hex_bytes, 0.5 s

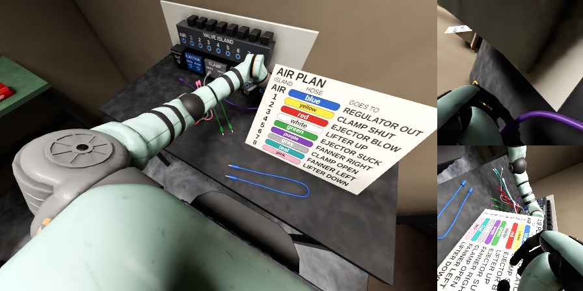R 397 249 77, 24 94 25, -72 0 70, 13, tips 14 22 90, 14 58 91, 5 36 62. L 213 496 510, 12 94 33, -89 -5 46, 2, tips 15 -28 90, 15 -48 91, 6 -38 52. Base. Head 30 56. Camera 540, -4 87 49, 100 5 0

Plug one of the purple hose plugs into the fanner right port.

800800800800800800D74800800800800800800800800800800800800800800800FED800800800800800800800800800800800800800800
